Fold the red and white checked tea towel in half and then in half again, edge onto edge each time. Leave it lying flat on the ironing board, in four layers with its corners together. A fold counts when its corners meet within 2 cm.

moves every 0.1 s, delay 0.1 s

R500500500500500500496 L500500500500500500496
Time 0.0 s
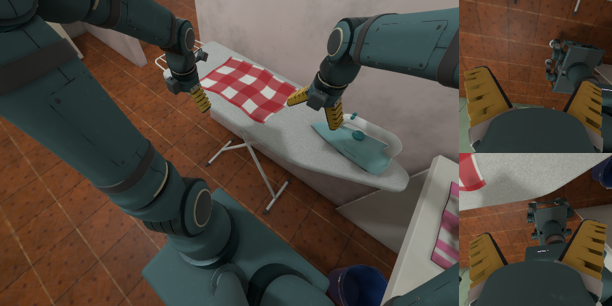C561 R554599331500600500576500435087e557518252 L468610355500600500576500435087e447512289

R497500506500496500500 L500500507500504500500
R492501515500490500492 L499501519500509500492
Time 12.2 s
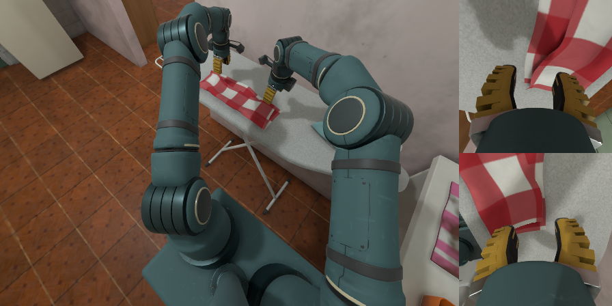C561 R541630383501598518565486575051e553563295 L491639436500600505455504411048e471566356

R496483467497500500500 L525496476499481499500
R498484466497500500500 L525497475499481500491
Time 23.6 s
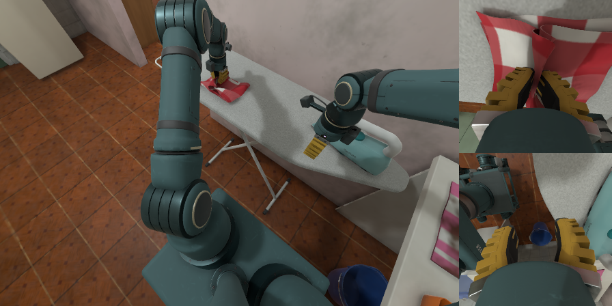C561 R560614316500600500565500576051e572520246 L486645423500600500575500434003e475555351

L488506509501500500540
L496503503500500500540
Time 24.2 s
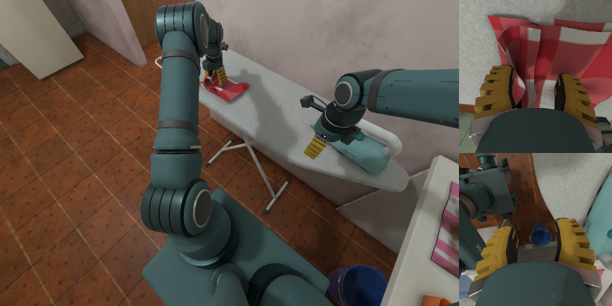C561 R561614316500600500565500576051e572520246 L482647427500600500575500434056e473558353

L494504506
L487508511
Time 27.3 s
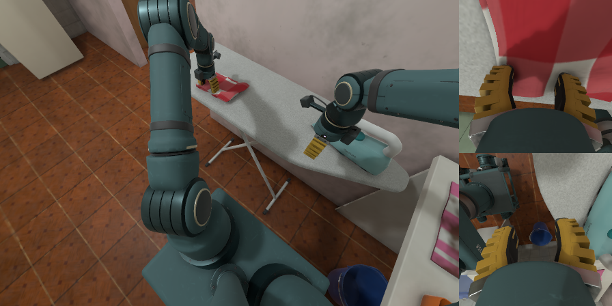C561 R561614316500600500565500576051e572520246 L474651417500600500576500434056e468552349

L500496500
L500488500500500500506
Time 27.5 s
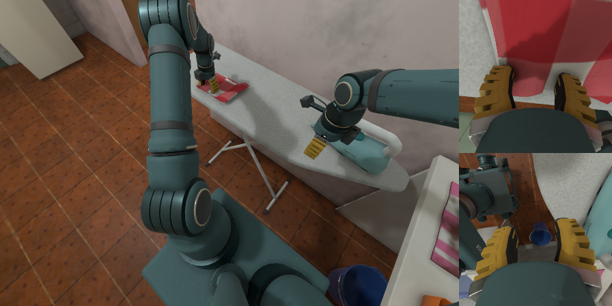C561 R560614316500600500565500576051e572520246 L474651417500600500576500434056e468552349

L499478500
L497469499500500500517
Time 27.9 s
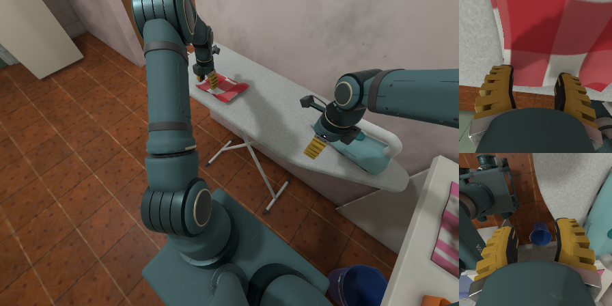C561 R560614316500600500565500576051e572520246 L473643417500600500576500435060e467548347

L477453494
L472458492
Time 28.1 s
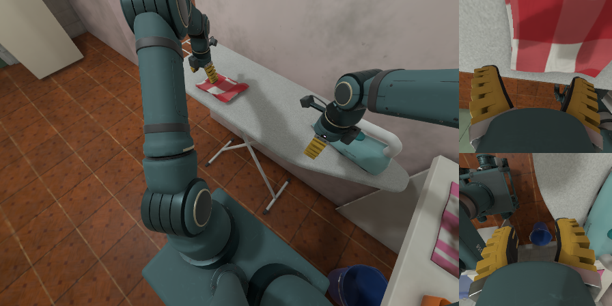C561 R560614316500600500565500576051e572520246 L470633416500600500576500435081e465543343

L469470492
L473481493
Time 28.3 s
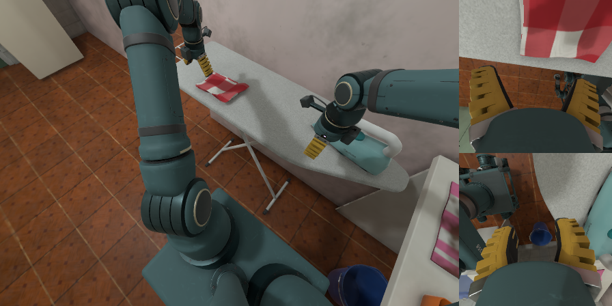C561 R561614316500600500565500576051e572520246 L465624415500600500576500435081e462538339

L484492495
L494497498
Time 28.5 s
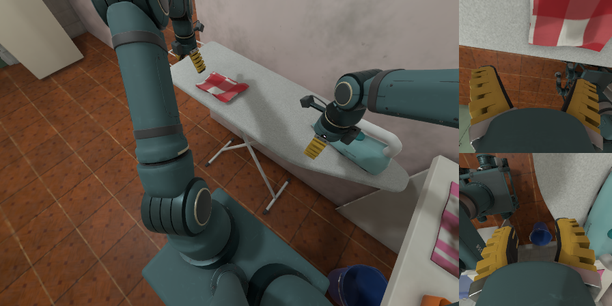C561 R561614316500600500565500576051e572520246 L459620413500600500576500434081e459536336

hold
hold
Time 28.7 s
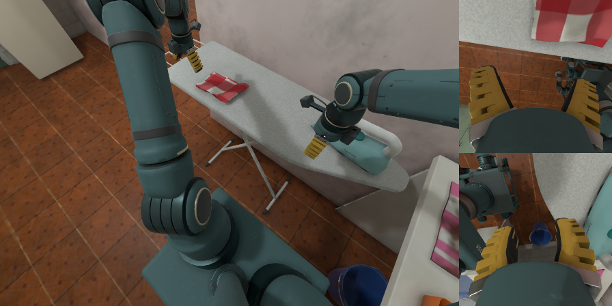C561 R560614316500600500565500576051e572520246 L457619412500600500576500434081e458535335

L509502509500499500493
L519504519499497499485
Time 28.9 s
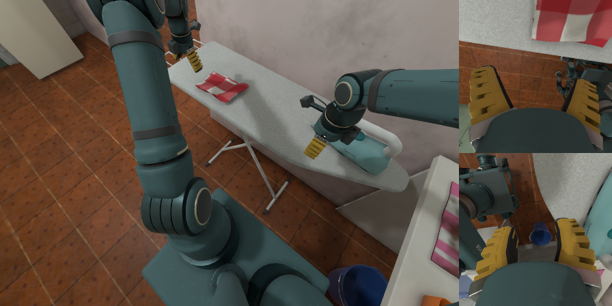C561 R561614316500600500565500576051e572520246 L457619413500600500576500435081e458535335

L527511525499496499500
L528517528499496499477
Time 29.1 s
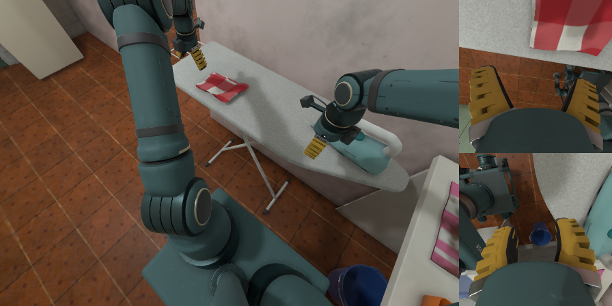C561 R560614316500600500565500576051e572520246 L462620417501600499577499437081e460538338

L527522526500497499500
L527526525500496499500
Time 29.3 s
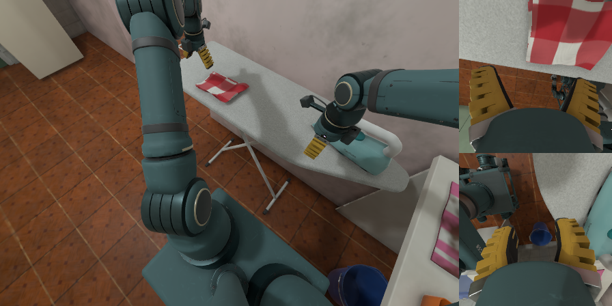C561 R560614316500600500565500576051e572519246 L468624423501600499579498439081e464544343

L524530523499496499500
L522533521499496499500
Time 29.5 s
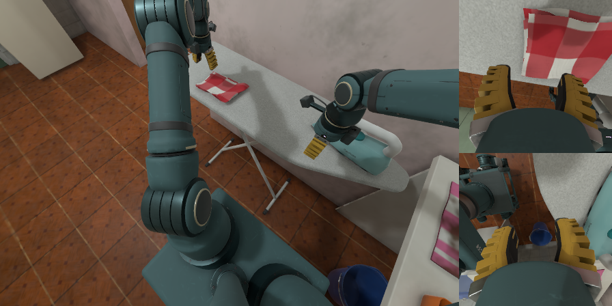C561 R561614316500600500565500576051e572520246 L474630428502600498581497441060e467551348

L517537517500496498500
L514538513500496498500
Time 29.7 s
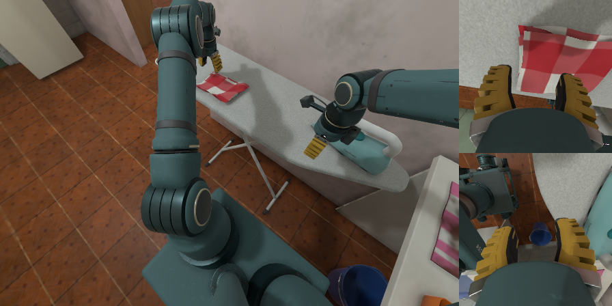C561 R561614316500600500565500576051e572519246 L478637432503600497582496443059e470559353

L508532508500497499500
L505524505
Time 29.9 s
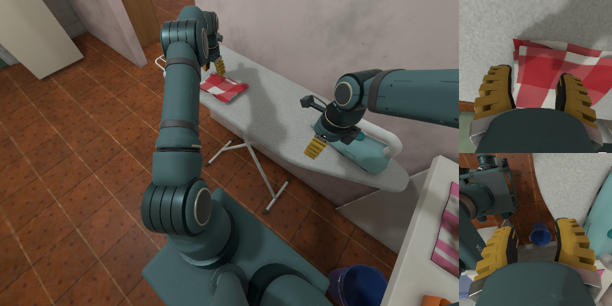C561 R561614316500600500565500576051e572519246 L481645435504600497584495446059e472567356

L501512502
hold
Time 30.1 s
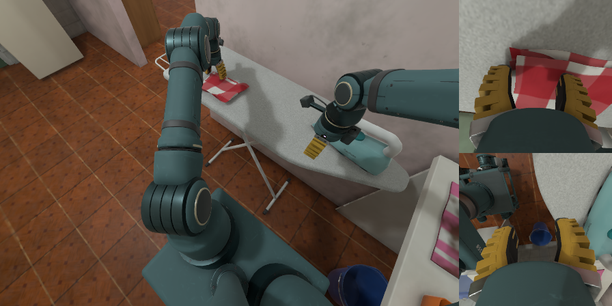C561 R561614316500600500565500576051e572519246 L481649436504600497584495446059e473572358

hold
hold
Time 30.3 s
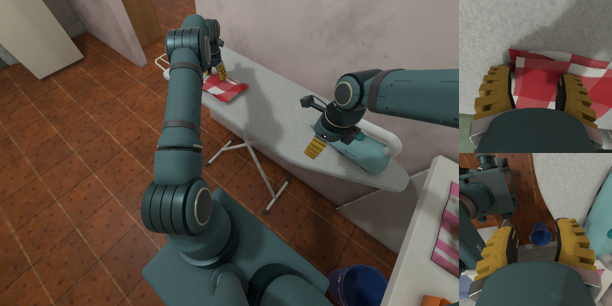C561 R561614316500600500565500576051e572520246 L481650436505600497584495446059e473572358

L500501500
L501506499
L502510499
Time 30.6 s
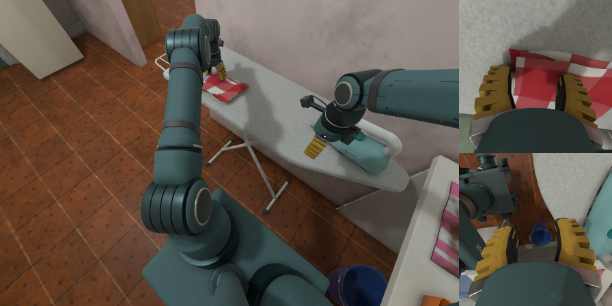C561 R561614316500600500565500576051e572520246 L481650436505600497584495446059e473572358

L501509499
L501506500
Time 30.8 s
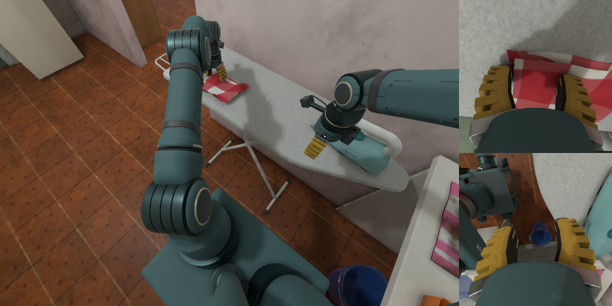C561 R561614316500600500565500576051e572520246 L482652435505600497584495446059e473573358

hold
hold
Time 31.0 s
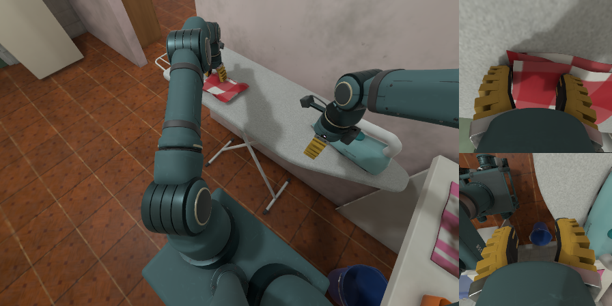C561 R561614316500600500565500576051e572520246 L482652436504600498584495446060e473573358

hold
L501504500
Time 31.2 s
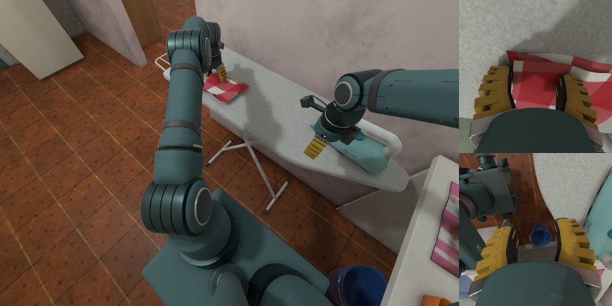C561 R561614316500600500565500576051e572520246 L482652436504600498584495446060e473573358

L503504502
L505504504
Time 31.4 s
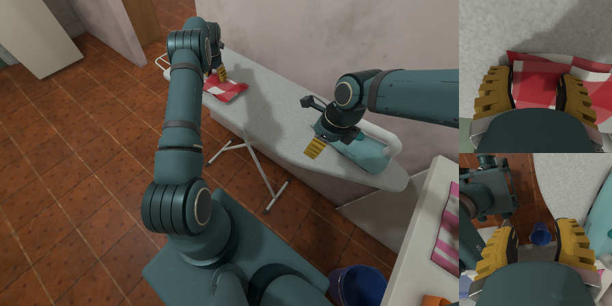C561 R561614316500600500565500576051e572520246 L482652436504600498584495446059e473573358

L506504505
L506504505
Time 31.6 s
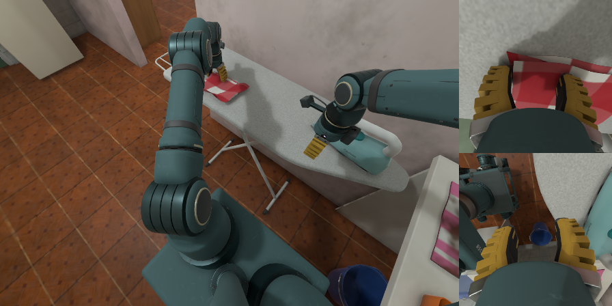C561 R561614316500600500565500576051e572520246 L483652437504600498584495446059e474574359

L505504504
hold
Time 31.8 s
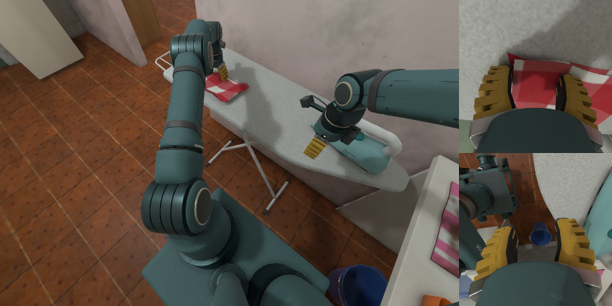C561 R561614316500600500565500576051e572520246 L483652438504600498584495446059e474576359

hold
hold
L501500500502500505500
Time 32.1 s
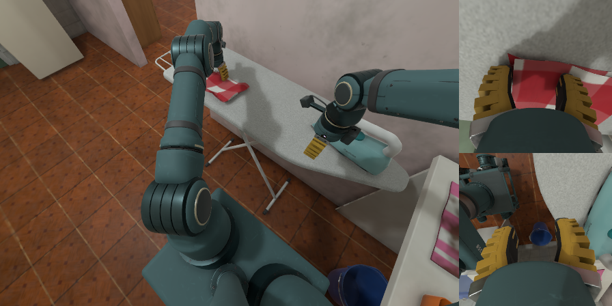C561 R561614316500600500565500576051e572520246 L484652438504600498584495446059e475577359

L501499500505501508500
L502500500504501506500
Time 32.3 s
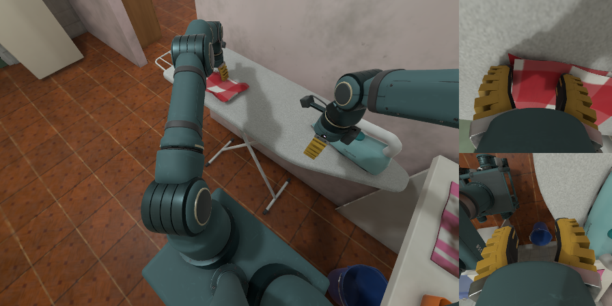C561 R561614316500600500565500576051e573520246 L484652438502600499584498446059e476576359

L500501500502500503500
L498503499
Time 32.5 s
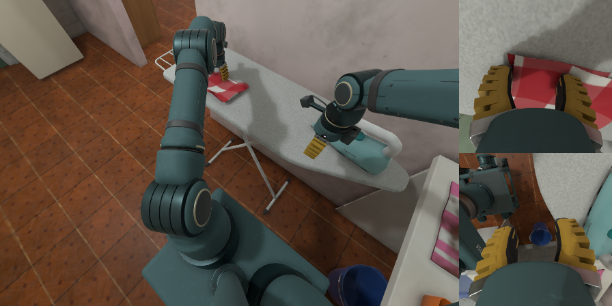C561 R560614316500600500565500576051e572520246 L484651438497600502584504446059e477573358

L497503497
hold
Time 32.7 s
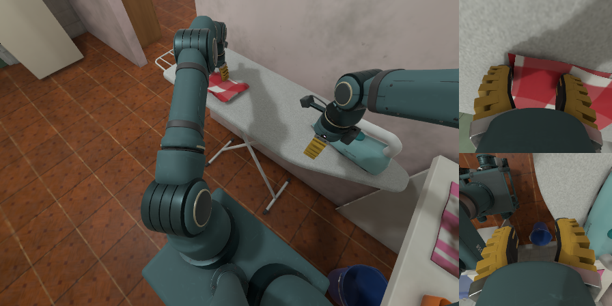C561 R561614316500600500565500576051e572520246 L484651437496600503584504446059e477572358

hold
hold
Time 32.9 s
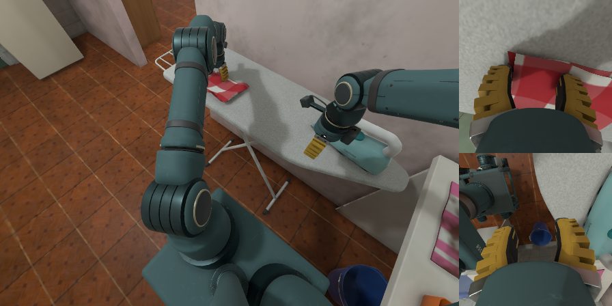C561 R560614316500600500565500576051e572520246 L483651437496600503584504446059e477572358

L500500500500500500500
hold
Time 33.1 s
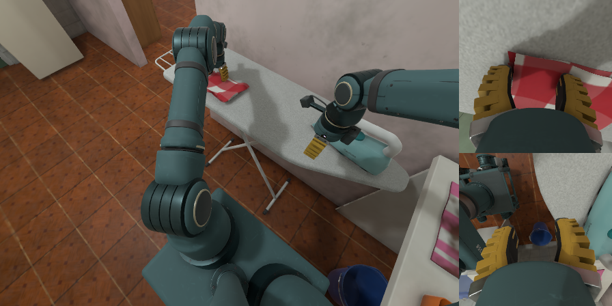C561 R561614316500600500565500576051e572520246 L483651437497600503584504446059e477572358

hold
hold
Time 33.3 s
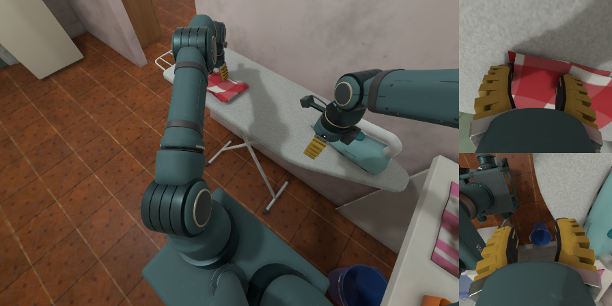C561 R561614316500600500565500576051e572520246 L483651437497600503584504446059e477571357

L500501500
hold
L498502499500500501500
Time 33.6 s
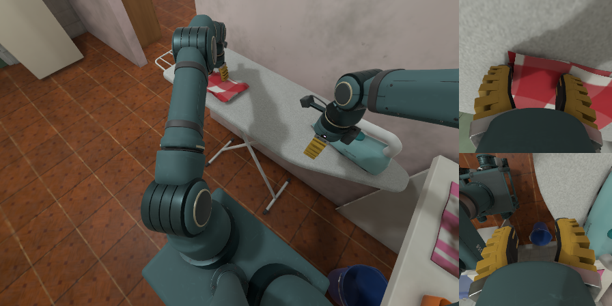C561 R560614316500600500565500576051e572520246 L483651437497600503584504446059e477571357

L497502497
L496502496
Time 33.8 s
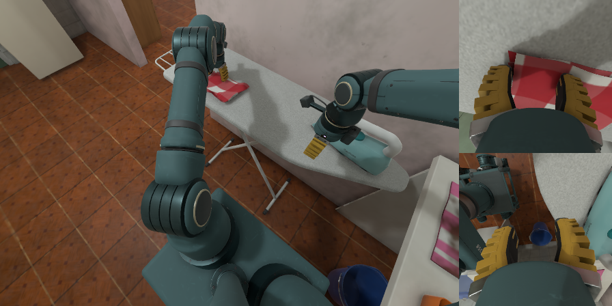C561 R560614316500600500565500576051e572520246 L483651437496600503584505446059e477571357

L495502496500501501500
hold
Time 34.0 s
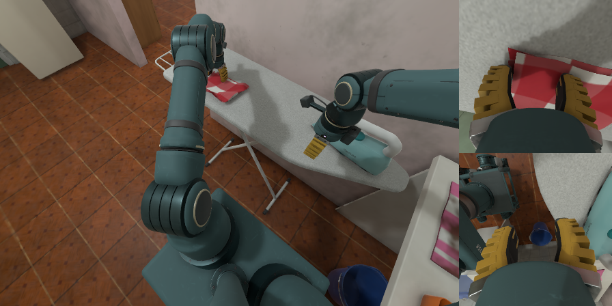C561 R561614316500600500565500576051e572520246 L482651436496600503584505446059e477570357

L498500499
L499493500
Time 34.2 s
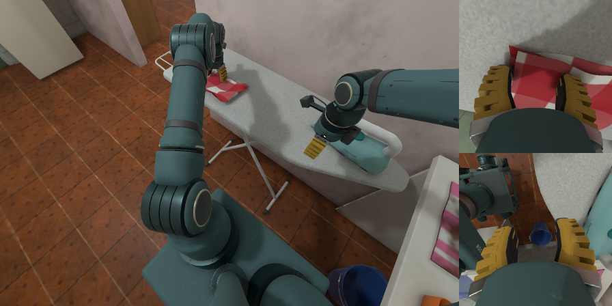C561 R560614316500600500565500576051e572520246 L482651436496600503584505446060e476569357

L499486499500500501503
L499478499
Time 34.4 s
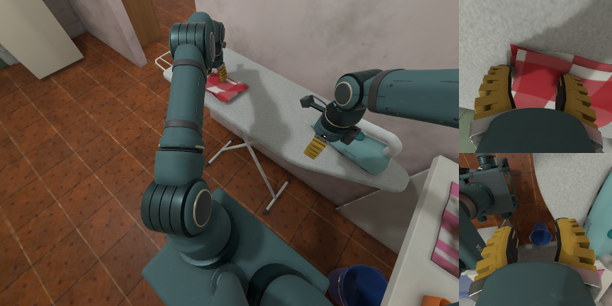C561 R561614316500600500565500576051e572520246 L482649435496600502584505446059e476569357

L497473497500501500508
L491468492499503499500
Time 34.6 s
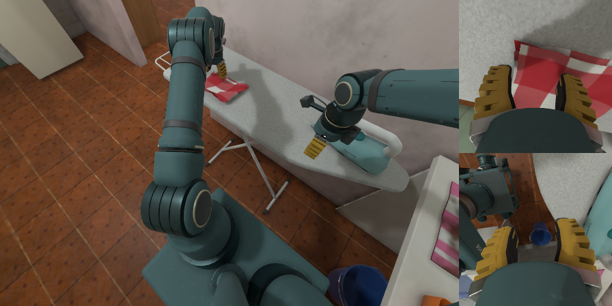C561 R560614316500600500565500576051e572520246 L481644435495600503584506446059e476566356

L486465487499505498514
L481464482499505498500
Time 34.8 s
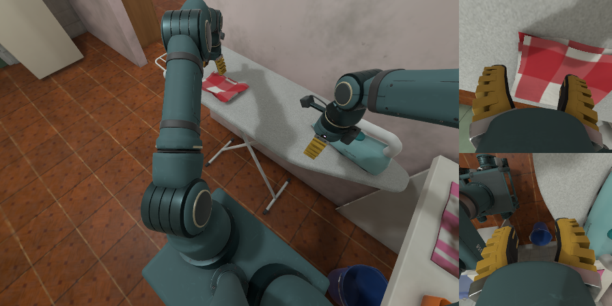C561 R560614316500600500565500576051e572520246 L479638433496600502582504444073e475561354

L478469478499506499506
L476474477499506499500
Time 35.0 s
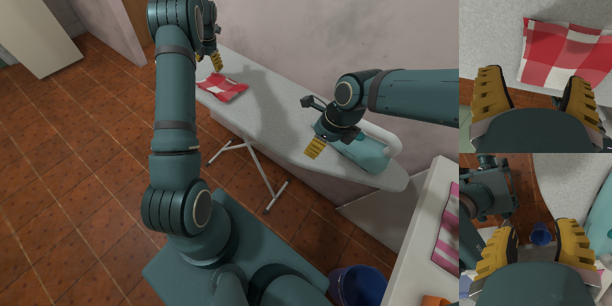C561 R561614316500600500565500576051e572520246 L475630429498600502580503441079e471554350

L473477476498505499500
L471481474498504499500
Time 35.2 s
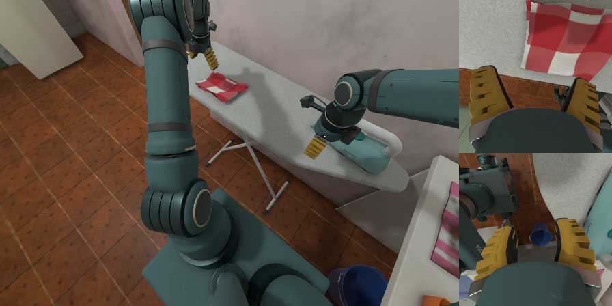C561 R560614316500600500565500576051e572520246 L470625424498600502577502437081e467547346

L472485474499503499500
L475490477
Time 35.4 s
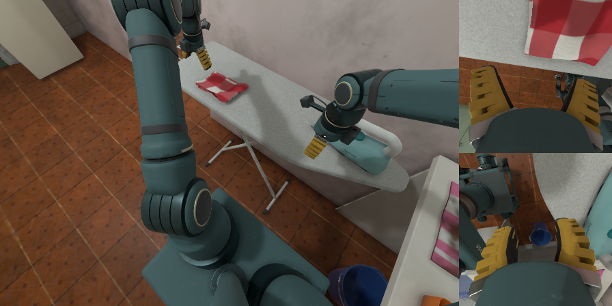C561 R561614316500600500565500576051e572520246 L464621418499600501576501435081e463541341

L482495483
L490499491
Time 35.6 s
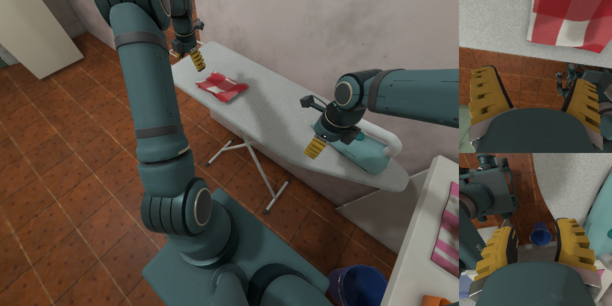C561 R561614316500600500565500576051e572520246 L459619414500600501575501434081e460537337

hold
L500500500
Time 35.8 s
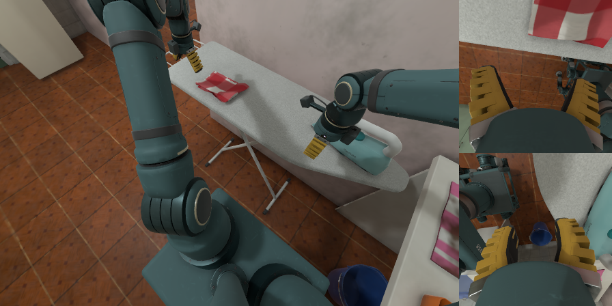C561 R561614316500600500565500576051e572520246 L457619412500600500575501434081e459535336

hold
hold
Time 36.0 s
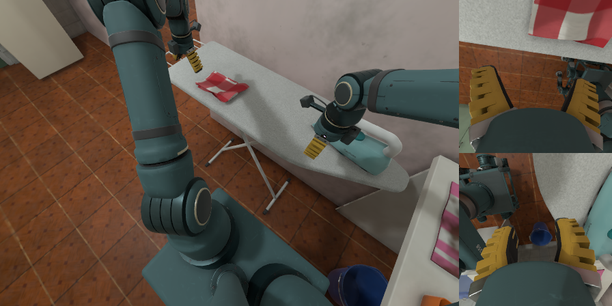C561 R560614316500600500565500576051e572520246 L457619412499600500575501434081e458535335

hold
hold
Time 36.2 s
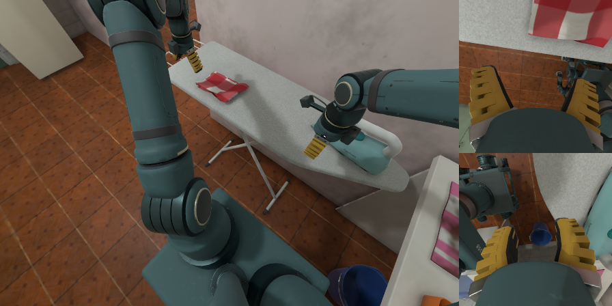C561 R560614316500600500565500576051e572520246 L457619412499600500575501434081e459535335

hold
hold
